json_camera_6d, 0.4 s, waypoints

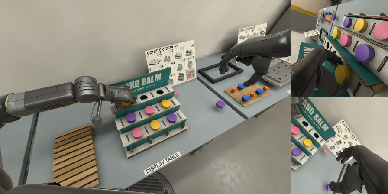R 274 -64 340, 19 56 81, -50 -66 57, 57, tips 15 11 124, 24 82 125, 7 83 125, -10 40 66, -21 39 60. L -99 24 563, -7 23 97, -99 11 -10, 43, tips 15 -17 124, 24 -76 125, 6 -75 125, -10 -43 56, -22 -41 51. Base. Head 4 49. Camera 1472, 0 -66 -75
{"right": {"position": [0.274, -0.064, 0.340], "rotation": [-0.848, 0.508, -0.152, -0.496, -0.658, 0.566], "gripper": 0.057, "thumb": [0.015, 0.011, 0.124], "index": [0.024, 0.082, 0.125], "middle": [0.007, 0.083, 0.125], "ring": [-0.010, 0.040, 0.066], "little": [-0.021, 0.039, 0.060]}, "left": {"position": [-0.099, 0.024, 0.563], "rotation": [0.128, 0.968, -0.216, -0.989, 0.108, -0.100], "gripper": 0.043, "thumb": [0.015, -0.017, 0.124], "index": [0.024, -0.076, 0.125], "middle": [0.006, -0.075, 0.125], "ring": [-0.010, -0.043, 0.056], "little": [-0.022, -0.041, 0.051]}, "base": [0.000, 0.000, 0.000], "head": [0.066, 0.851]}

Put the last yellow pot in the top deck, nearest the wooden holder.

{"right": {"position": [0.264, -0.088, 0.398], "rotation": [-0.776, 0.594, -0.213, -0.617, -0.646, 0.450], "gripper": 0.066, "thumb": [0.015, 0.007, 0.124], "index": [0.024, 0.087, 0.125], "middle": [0.007, 0.087, 0.125], "ring": [-0.010, 0.040, 0.066], "little": [-0.021, 0.039, 0.060]}, "left": {"position": [-0.099, 0.019, 0.556], "rotation": [0.128, 0.968, -0.216, -0.989, 0.108, -0.100], "gripper": 0.046, "thumb": [0.015, -0.016, 0.124], "index": [0.024, -0.077, 0.125], "middle": [0.006, -0.077, 0.125], "ring": [-0.010, -0.043, 0.056], "little": [-0.021, -0.041, 0.051]}, "base": [0.000, 0.000, 0.000], "head": [0.068, 0.851]}
